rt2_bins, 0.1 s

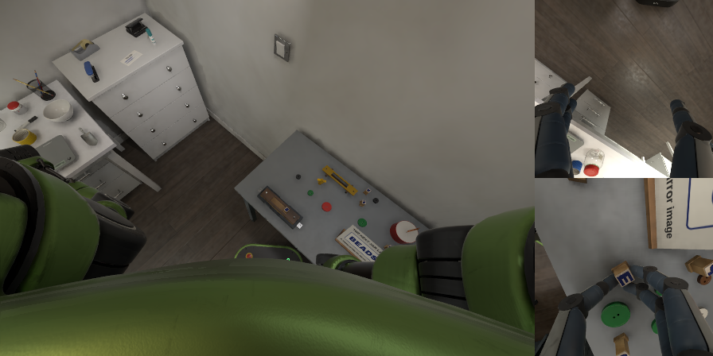R 47 -445 31, 16 -6 -98, 71 -68 16, 8, tips 0 -15 145, 12 16 147, -12 5 145. L 251 742 262, 0 0 -100, -100 0 0, 126, tips 0 75 145, 12 -74 147, -12 -74 147. Base. Camera 90 6 1029, 39 3 -92, 8 -100 0

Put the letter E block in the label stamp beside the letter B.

0 132 131 136 128 128 133 255 128 128 128 128 128 128 128 128 128 128 128 128 128 128 128 0 128 128 128 128 128 128 128 128 128 128 128 128
